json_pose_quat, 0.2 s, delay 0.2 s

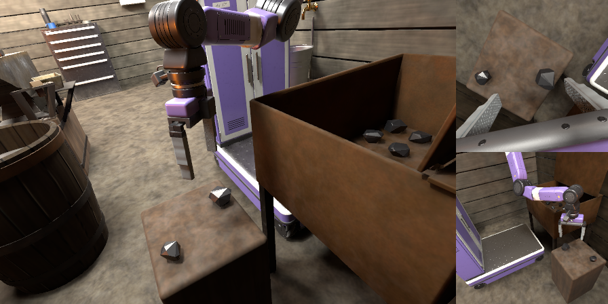R 426 -528 138, 3 -6 -100, -68 73 -7, 110. Camera 852 -635 406, -79 32 -51, 45 88 -13
{"arm": {"position": [0.426, -0.528, 0.138], "rotation": [0.002, -0.368, 0.929, -0.035], "gripper": 0.110}}

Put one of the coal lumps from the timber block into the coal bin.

{"arm": {"position": [0.426, -0.509, 0.098], "rotation": [0.003, -0.436, 0.900, -0.012]}}
